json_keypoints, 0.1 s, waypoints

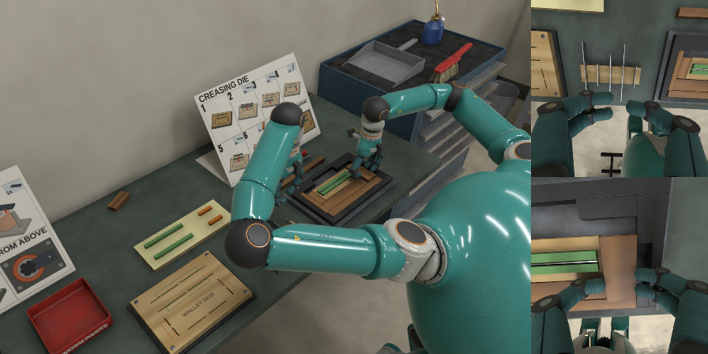R 443 -56 37, 1 0 -100, 12 -99 0, 35, tips 0 -26 129, 12 26 131, -12 26 131. L 394 294 168, 0 0 -100, 13 -99 0, 15, tips 0 17 130, 12 -16 131, -12 -16 131. Base. Camera -221 784 921, 62 -43 -66, -58 -82 -1
{"right": {"points": [442.4, -55.7, 157.0, 439.9, -28.6, 36.9, 446.2, -83.5, 37.1], "thumb": [0.0, -25.9, 128.8], "index": [11.5, 26.5, 131.0], "middle": [-11.5, 26.5, 130.9]}, "left": {"points": [393.7, 294.0, 288.2, 396.3, 276.5, 168.2, 391.6, 311.6, 168.2], "thumb": [0.0, 16.9, 129.7], "index": [11.5, -15.6, 130.6], "middle": [-11.5, -15.7, 130.7]}, "base": [0.0, 0.0, 0.000]}

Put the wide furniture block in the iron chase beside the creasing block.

{"right": {"points": [441.7, -54.8, 160.7, 439.1, -26.6, 40.6, 445.7, -83.6, 40.8], "thumb": [0.0, -27.4, 128.8], "index": [11.5, 28.0, 131.0], "middle": [-11.5, 28.0, 130.9]}, "left": {"points": [393.3, 293.4, 287.0, 397.2, 272.6, 167.0, 391.7, 314.9, 167.1], "thumb": [0.0, 20.8, 129.7], "index": [11.5, -19.5, 130.6], "middle": [-11.5, -19.5, 130.7]}, "base": [0.1, -0.5, 0.000]}
